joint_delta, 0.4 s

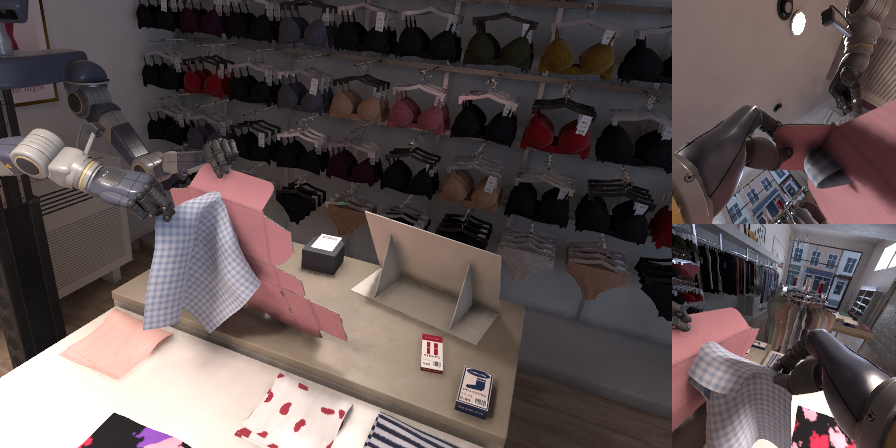R joints 27 86 -64 40 94 -42 2, 790 -170 431, 29 52 -80, 93 5 37, 0, tips 15 36 126, 24 50 126, 6 50 125, -10 43 56, -22 42 51. L joints 0 59 -5 45 109 -41 -110, 776 19 459, 79 -55 -27, -4 40 -92, 0, tips 15 -41 124, 23 -51 125, 6 -56 125, -10 -43 56, -22 -42 51. Torso joints 741. Base. Camera 1460 -783 820, -40 82 -41, 88 46 7

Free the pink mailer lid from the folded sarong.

R502500501499500499498500t504535484i495482492m499486492r500500500l500500500 L502500500500500499502500t508473487i495518491m499511494r500500500l500500500
